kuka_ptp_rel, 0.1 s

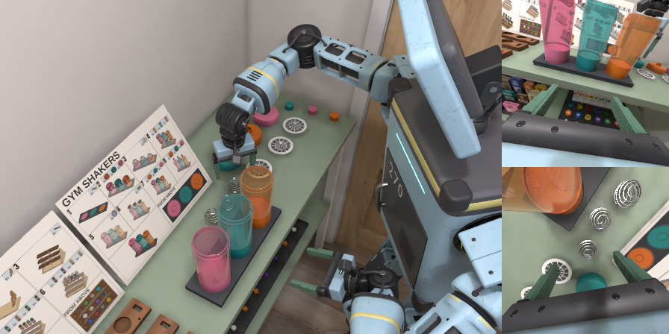R joints 97 54 -105 99 -93 74 122, 452 -315 91, -1 0 -100, 97 24 -1, 100. L joints 67 29 -126 130 -39 -81 -78, 299 17 60, 79 -53 -31, -55 -83 0, 96. Torso joints 514. Base. Camera 500 602 1106, -7 -67 -74, -99 11 0

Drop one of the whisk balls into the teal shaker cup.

R: PTP_REL {A1 -0.02, A2 -0.11, A3 -0.03, A4 -0.20, A5 -0.10, A6 -0.18, A7 -0.05}
L: PTP_REL {A1 0.13, A2 0.74, A3 0.17, A4 0.43, A5 -0.21, A6 0.39, A7 -0.21}
